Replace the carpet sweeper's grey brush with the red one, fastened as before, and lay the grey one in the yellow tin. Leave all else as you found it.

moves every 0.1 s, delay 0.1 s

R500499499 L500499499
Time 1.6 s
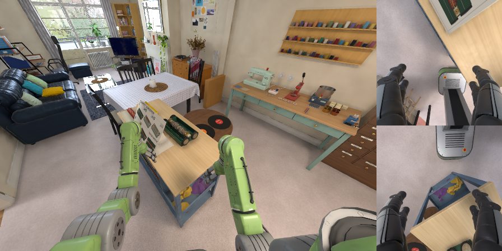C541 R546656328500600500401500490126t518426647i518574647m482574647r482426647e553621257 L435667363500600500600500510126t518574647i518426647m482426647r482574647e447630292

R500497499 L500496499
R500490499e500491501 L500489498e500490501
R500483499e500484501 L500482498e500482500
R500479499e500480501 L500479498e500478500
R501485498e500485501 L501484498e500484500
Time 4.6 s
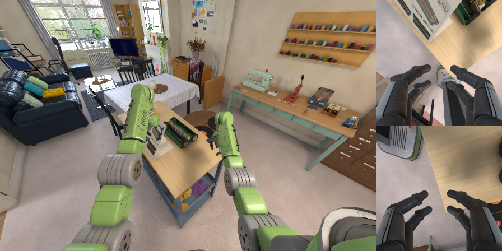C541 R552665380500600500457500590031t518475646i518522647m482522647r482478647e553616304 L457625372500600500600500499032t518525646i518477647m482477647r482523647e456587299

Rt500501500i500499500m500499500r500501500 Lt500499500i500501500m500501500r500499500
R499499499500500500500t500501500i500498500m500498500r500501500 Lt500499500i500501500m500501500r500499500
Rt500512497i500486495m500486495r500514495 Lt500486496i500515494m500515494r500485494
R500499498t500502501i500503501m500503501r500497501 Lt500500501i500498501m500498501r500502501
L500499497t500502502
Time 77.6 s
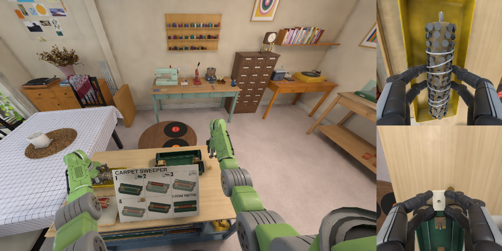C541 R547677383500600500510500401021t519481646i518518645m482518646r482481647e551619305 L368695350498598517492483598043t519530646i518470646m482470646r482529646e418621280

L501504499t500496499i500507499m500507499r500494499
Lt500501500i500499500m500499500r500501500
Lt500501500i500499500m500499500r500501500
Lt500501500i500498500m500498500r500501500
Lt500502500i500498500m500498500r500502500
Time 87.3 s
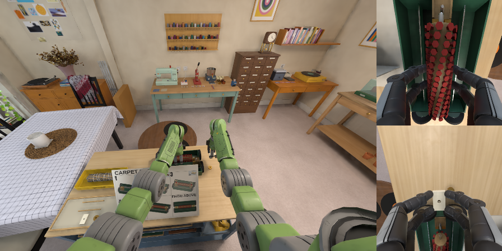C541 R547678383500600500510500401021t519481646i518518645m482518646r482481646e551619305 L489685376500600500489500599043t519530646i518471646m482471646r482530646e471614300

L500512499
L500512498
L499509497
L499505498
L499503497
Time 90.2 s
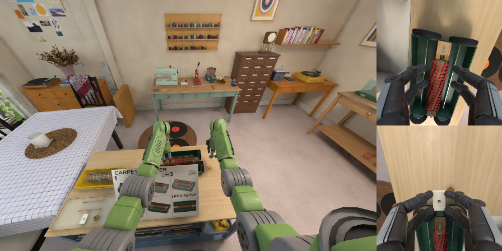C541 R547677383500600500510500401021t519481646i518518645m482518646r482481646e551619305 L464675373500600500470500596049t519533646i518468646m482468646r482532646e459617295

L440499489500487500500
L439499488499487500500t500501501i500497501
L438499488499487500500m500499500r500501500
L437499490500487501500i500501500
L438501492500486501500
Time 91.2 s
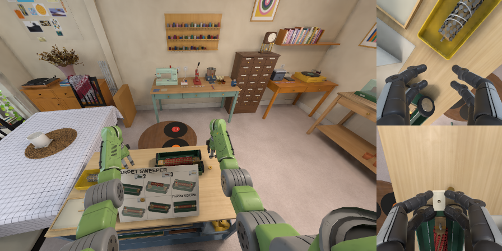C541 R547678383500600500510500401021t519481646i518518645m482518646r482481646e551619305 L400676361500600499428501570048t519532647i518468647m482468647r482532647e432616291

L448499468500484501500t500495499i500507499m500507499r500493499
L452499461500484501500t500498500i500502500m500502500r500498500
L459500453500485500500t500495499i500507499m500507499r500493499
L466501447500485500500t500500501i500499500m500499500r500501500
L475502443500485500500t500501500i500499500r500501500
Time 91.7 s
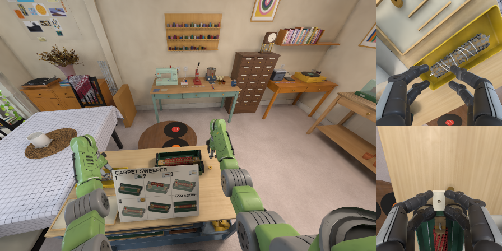C541 R547677383500600500510500401021t519481646i518518645m482518646r482481646e551619305 L379676342500600500413500550038t519528646i518473646m482473646r482527646e424621279

L483502440499486501500t500501500i500498500m500498500r500501500
L489502439499487500500
L492501440499487500500
L491501441499486500500t500496499i500506499m500506499r500494499
L490502443499486500500t500498500i500502500m500502500r500498500e509504471
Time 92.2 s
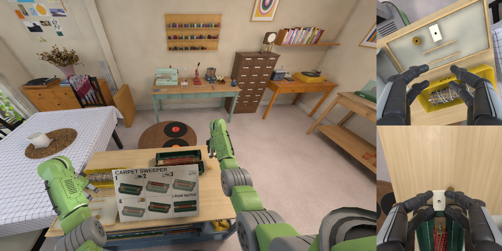C541 R547677383500600500511500401021t519481646i518518645m482518646r482481646e551619306 L372677313500600500404500527039t519528646i518473646m482473646r482527646e428629261

L490510449499486500500t500495499i500507499m500507499r500494499
L493519458499485500500t500499501i500500501m500500501r500500501
L496528474499485500500t500498500i500504500m500504500r500496500
L499531489499485500500t500501501i500499501m500499501r500501501
L500526498499488500500i500499500m500499500
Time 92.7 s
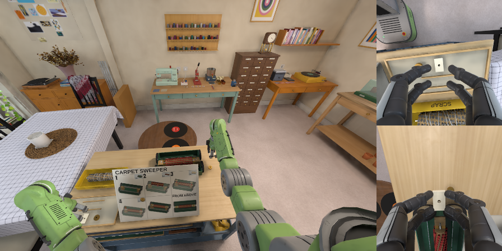C541 R547677383500600500511500401021t519481646i518518645m482518646r482481646e551619306 L368689295500600499400500498032t519525647i518477646m482477647r482523646e432634252

L501518500500492500500
L501508500
Lm500499500r500501500
hold
hold
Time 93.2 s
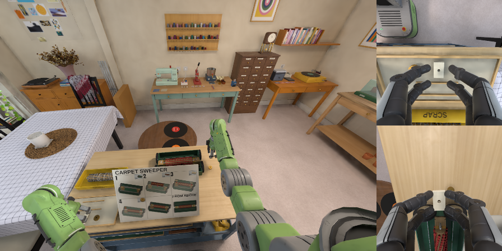C541 R547677383500600500510500401021t519481646i518518645m482518646r482481646e551619306 L368692295500600500400500494034t519525647i518475646m482475646r482525647e432635252

hold
hold
L501499500
L502499500
Rt500510496r499515494
hold
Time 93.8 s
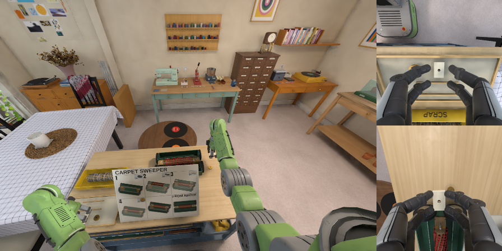C541 R547677383500600500510500401021t519481646i518518645m482518646r482482646e551619306 L369692296500600500400500494034t519525647i518475646m482475646r482525647e433636252

hold
L501506500t500499500
Rt500509497m499485495r499514495 L502512500
L502516500
L501514500
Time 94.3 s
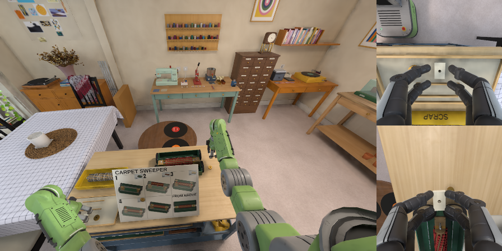C541 R547677383500600500510500401021t519482645i518519645m482519647r482482646e551619306 L369696296500600500400500494033t519525647i518475646m482475646r482525647e433637252

L501513499
L501510498
hold
hold
Lm500501500
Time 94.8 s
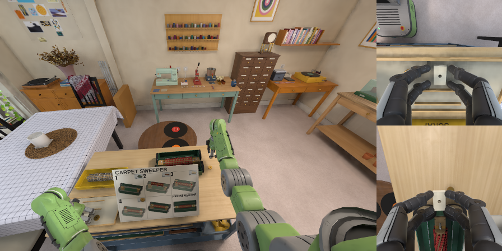C541 R547677383500600500511500401021t519482645i518519645m482519647r482482646e551619306 L369700296500600500400500494033t519524647i518475646m482475646r482525646e432638252

Lt500497500i500502500m500502500r500497500
Lt500495500i500504500m500504500r500495500
Lt500494500m500504500
Lt500494499i500504500m500504500r500495500
Lt500494499i500504500m500504500r500495500
Lt500494500i500504500m500504500r500495500
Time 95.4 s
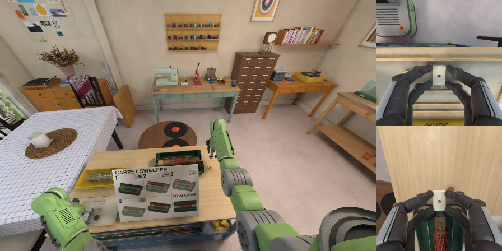C541 R547677383500600500510500401021t519482645i518519645m482519647r482482646e551619306 L369700296500600500400500494023t519519647i518479646m482479646r482520647e433638252

Lt500498499i500502499m500502499r500497499
L502501499t500495498i500507498m500508498r500492497
R498500499 L501492498500502499500t500492496i500513495m500513495r500488495
R495499498 L501480498500505500500t500491496r500487495
R492499498 L500464498500508500500
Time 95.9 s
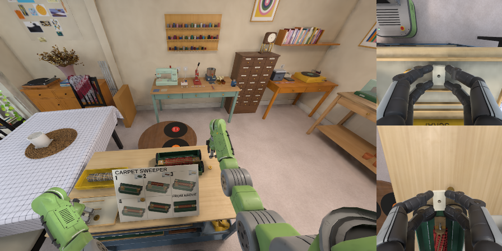C541 R547678383500600500511500401021t519482645i518519645m482519647r482482646e551619306 L369698296500600500400500496021t519518646i518480646m482481646r482518646e433637251

R491499497 L501455501500511500500t500492497
R490499497 L503454513500513500500r500488496
R490498497 L507460529499515500500
R490498498 L510474546499516499500
R489499499 L513487557500516499500
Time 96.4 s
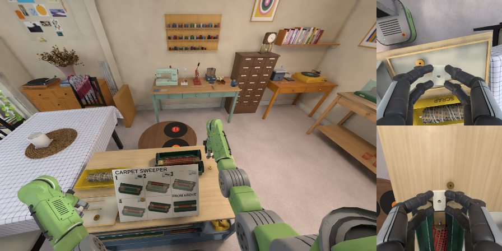C541 R541677382500600500511500401021t519482645i518519645m482519647r482482646e548619306 L371677307499600499402500520021t519518646i518481646m482481646r482518646e429629258

R489499499 L515495563500516499500
R490499498 L515496564500515500500
R490499497 L516496563501515500500
R490499497 L518495560501516500500
R490499497 L524495556502517501500
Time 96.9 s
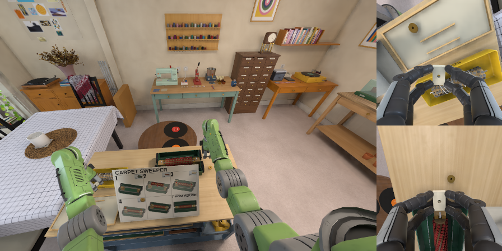C541 R535677381500600500511500401021t519482645i518519645m482519647r482482646e546619304 L379676338500600498412501547021t519518646i518481646m482481646r482518646e425621277

R491499497i499487496r499513496 L530496552502517501500
R490499497 L538497546501518500500
R490498498 L545496541501518500500
R491499499 L552496532501518500500
R491499498 L557496523501517500500
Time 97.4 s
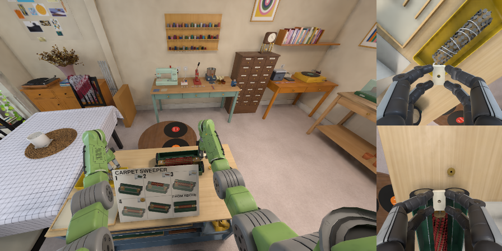C541 R530677381500600500510500401021t519482646i518518645m482519647r482481646e543619304 L395675360500600498428501569021t519518646i518481646m482481646r482518646e431615291

R490499497 L560497516501517500500
R489498496 L562499511501516500500
R490498496 L562499509501515499500
R490500496 L561498509501515499500
R490501497 L562499508500515500500
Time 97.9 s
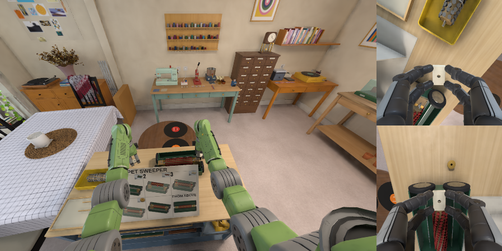C541 R524677380500600500510500401021t519482646i518518645m482518647r482481646e541619304 L429674369499600500453500588021t519518646i518480646m482481646r482518646e444617293

R491503498 L563500508500515500500
R494504499 L559501507500514499500
R496505498 L551503506500513499500
R497504498 L538509504500513500500
R498505498 L526514502500513500500
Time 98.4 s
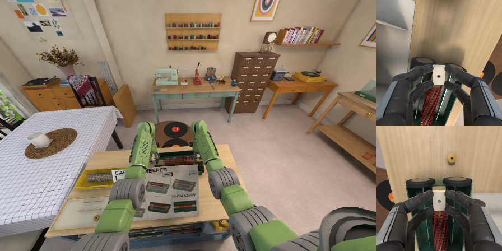C541 R520679380500600500510500401021t519482646i518518645m482518647r482481646e539619304 L454675372499600499474500597021t519518646i518480646m482481646r482518646e456617295

R500505499 L513517500500512499500
R500504499500499500500 L504515499501509499500
R500501499 L499509498
L499503498
L500499499
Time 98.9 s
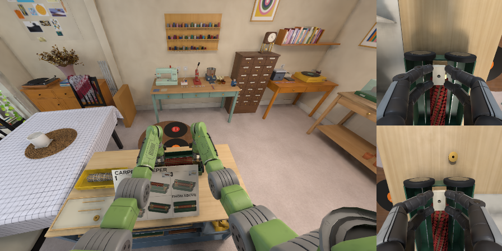C541 R520681380500600500511500401021t519482646i518518645m482518647r482481646e539619304 L459682373499600500489500599021t519518646i518480646m482481646r482518646e457619295

hold
hold
R499499498 L500498499500501500500
R498500497 L500498500
R498501497 L500500500
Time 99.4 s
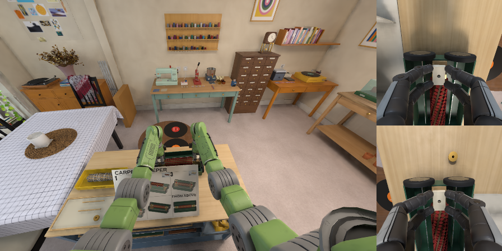C541 R520681379500600500511500401021t519482646i518518645m482518647r482481646e539619304 L459682373499600500490500599021t519518646i518480646m482481646r482518646e457618295

R499503498 L500503499
R500506499 L501505499
R500508498 L501507499
R500510498 L501508499
R500508498 L500507499
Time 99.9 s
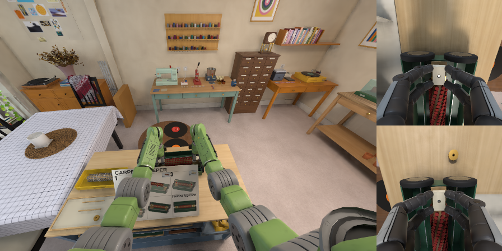C541 R519685379500600500511500401021t519482646i518518645m482518647r482481646e538620304 L460685373499600499490501599021t519518646i518480646m482481646r482518646e457619296

R500505498 L499505498
R500504498 L499503498
L500501498
hold
R500501499500499500500
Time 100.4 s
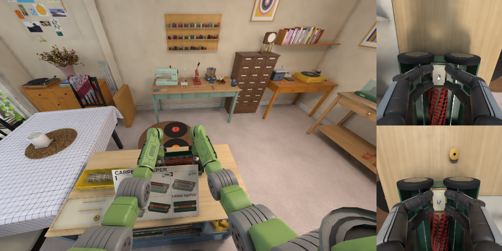C541 R519687380500600500511500401021t519481646i518518645m482518647r482481647e538621304 L459687374499600500490500599021t519518646i518481645m482481646r482518646e457619296

hold
hold
R500499499 L500498499
hold
hold
hold
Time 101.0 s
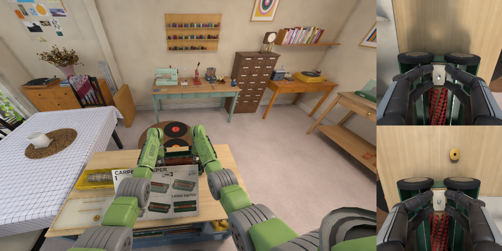C541 R519686379500600500512500401021t519482646i518518645m482518647r482481647e538620304 L459686374499600499490500599021t519518646i518481646m482481646r482518646e457619296

L500496498
hold
hold
hold
Ri499488496m499487495 Lt500493498
Rt500504498i500494498m500494498r500507498 Lt500497499i500506498m500506498r500494498
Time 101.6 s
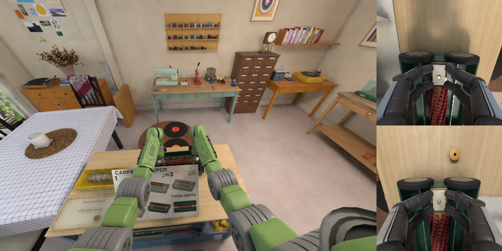C541 R519686380500600500512500401021t519482646i518518645m482518647r482481647e538621304 L459686373499600500490500599021t519518646i518481646m482481646r482518646e457619296

Rt500499500i500500501m500500501r500500501 Lt500500499i500499500m500500501r500500501
Ri500501500m500501500r500499500 Lt500501500m500499500r500501500
Rt500499500i500502500m500501500r500498500 Lt500501500i500498500m500498500r500501500
Rt500498500i500503500m500502499r500498499 Lt500502500i500498500m500498499r500502499
Rt500497500i500503500m500503500r500497500 Lt500503500i500497500m500497500r500503500
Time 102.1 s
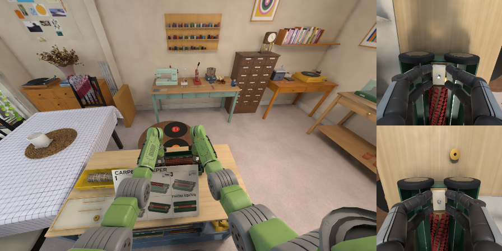C541 R519687379500600500512500401025t519479646i518520646m482520647r482479647e538621304 L459686373499600500490500599025t519520646i518479646m482479646r482520647e457619296

Ri500503500m500503500r500496500 Lt500504500m500497500r500504500
Rt500499500i500501500m500502500r500496500 Lr500504500
Lt500502500
Rm500501500r500499500 Lt500502500i500499500m500499500r500502500
R501497498t500499500i500501500m500502500 L500494499
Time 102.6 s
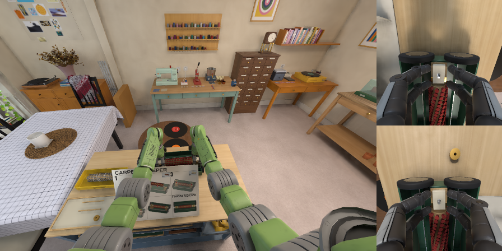C541 R519687379500600500512500401030t519477646i518523646m482523647r482475647e539621304 L460686373499600500490500599032t519524646i518476646m482475646r482524646e457619296

R501494498i500502501 L500486499
R500490498t500498501 L496478498i500499500
R500487498 L490474497500499500500
R500485498i500501500 L477478495500494500500t500498500i500502500m500503500r500497500
R501485498 L462486492500489500500t500495499i500508499m500508498r500492498
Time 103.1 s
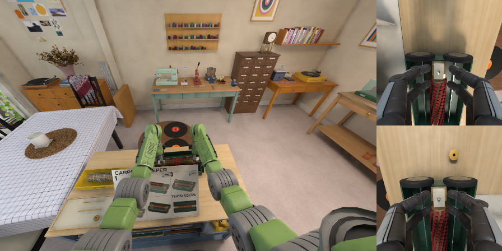C541 R519682379500600500512500401034t519475647i518525647m482525647r482475647e538620304 L457677373499600500488500599035t519526646i518475646m482475646r482525646e455617295

R502486498 L449493490500486500500t500499500i500501500m500502500r500498500
R505486498t500501500m500499500r500501500 L443497488499484500500i500498501m500498501r500502501
R509489497 L442499488499484500500t500502501r500504501
R514493495t500501500 L442501488500484500500t500500501i500499501
R519497494t500501500i500499500m500499500r500501500 L441501489500484501500
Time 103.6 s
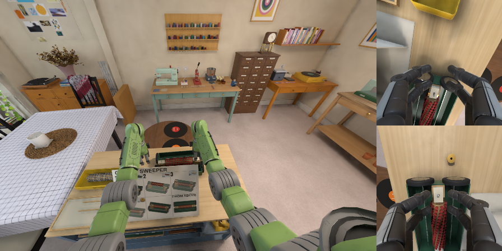C541 R522676379500600500512500401034t519475647i518525647m482525647r482475647e541619303 L430675368500600499463501593032t519524646i518476647m482477647r482524647e444618292

R523499493t500501500m500499500 L439500489500483501500m500501500r500499500
R524501493t500502499i500497499m500497499r500503499 L439498487500483501500r500499500
R526501493500501500500t500501500i500499500m500499500r500501500 L442498483500482500500t500499500i500501500
R525502492t500502499i500498499m500497499r500503499 L447500475500481501500
R525502492t500505499i500493499m500493498r500507498 L453502466500480501500i500501500r500499500
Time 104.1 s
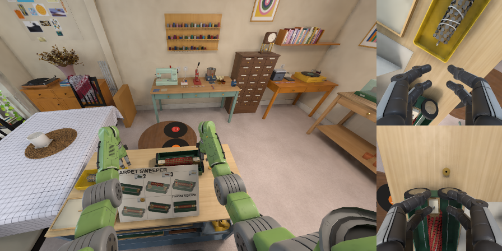C541 R535677375500600500511500401030t519478646i518523646m482522646r482477646e546623299 L397675360500600499434501575030t519523647i518477647m482477647r482523646e430617290

R523504492t500501500i500499500m500499500r500501500 L462501457500480501500
R522506493t500503499i500495499m500495499r500505499 L472499451500479500500t500499500i500501500m500501500
R519510494t500498501i500502501m500502501r500498501 L482500446500480500500r500499500
R515513496t500502499i500496499m500496499r500503499 L491501442499481500500i500501500
R510516496t500500501i500501501m500502501r500498501 L498502440499483500500
